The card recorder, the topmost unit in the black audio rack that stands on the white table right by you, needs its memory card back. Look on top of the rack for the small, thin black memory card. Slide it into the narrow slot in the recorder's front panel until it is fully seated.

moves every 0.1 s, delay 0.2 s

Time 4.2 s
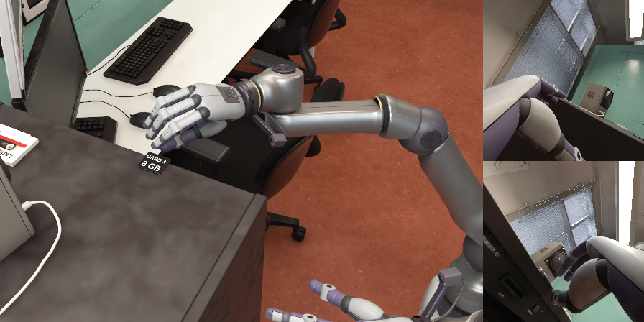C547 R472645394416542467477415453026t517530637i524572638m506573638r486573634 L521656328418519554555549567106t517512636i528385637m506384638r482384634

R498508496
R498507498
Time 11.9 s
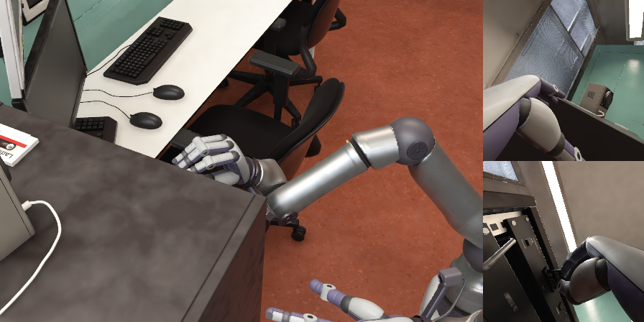C547 R480661392415481450522402500000t518549634i524563638m505562637r488559634 L521656328418519554555549567106t517512636i528385637m505384638r482384634

R500500500t500499500i500501500m500501500r500501500
Rt500499500i500501500m500501500r500502500
Rt500498500i500501500m500501500
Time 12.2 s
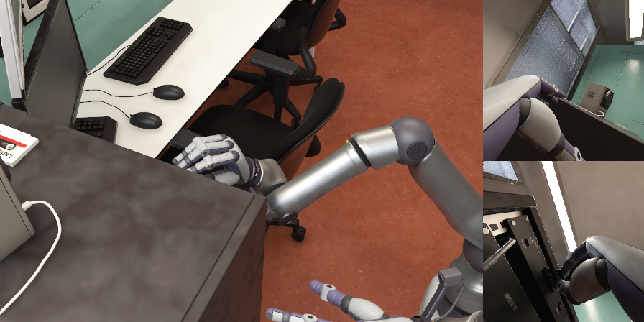C547 R480661392416481450522402500000t518548634i524564638m505562637r488559634 L521656328418519554555549567106t517512636i528385637m505384638r482384634

Rt500499500
Rt500498500i500501500m500502500r500502500
Rt500497500i500503500m500503500r500504500
Rr500503500
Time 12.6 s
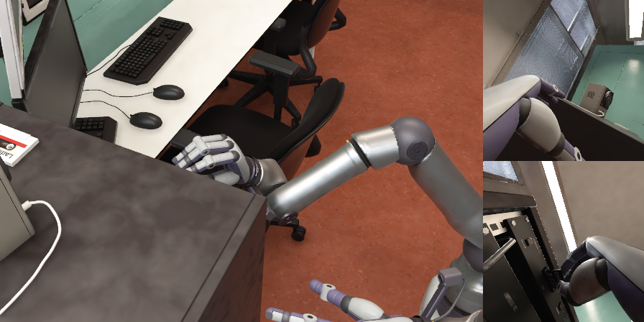C547 R480661392415481450522402500003t518546634i524566638m505564637r487561634 L521656328418519554555549567106t517512636i528385637m505384638r482384634

Rt499494501m500503500r499506500
Rt499493502r499506500
